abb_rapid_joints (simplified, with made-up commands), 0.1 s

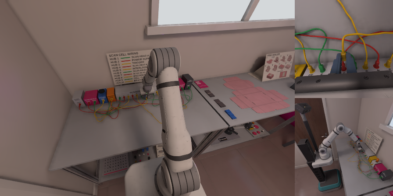R joints 1 38 102 1 25 -3, 659 -8 79, 26 1 -97, -1 100 0, 11. Torso joints 572. Base. Camera 4 132 727, 70 -16 -70, -22 -97 0
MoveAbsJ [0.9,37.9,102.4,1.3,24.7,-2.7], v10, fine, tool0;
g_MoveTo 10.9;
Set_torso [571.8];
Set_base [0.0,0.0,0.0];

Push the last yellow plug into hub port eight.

MoveAbsJ [1.7,38.5,101.9,1.4,23.6,-3.5], v40, fine, tool0;
g_MoveTo 0.0;
